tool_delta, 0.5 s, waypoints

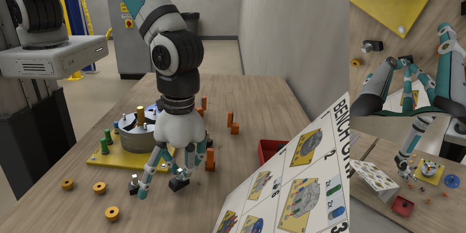R 1 340 404, 0 100 0, 86 0 -51, 7, tips 0 -12 147, 94 -30 143, 7 8 146, -7 10 148, -94 -30 143. Base. Camera 392, -2 46 89, 100 4 0

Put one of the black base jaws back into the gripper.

R501500485500500500493t500517489i496501502m491490492r510484488l505501503
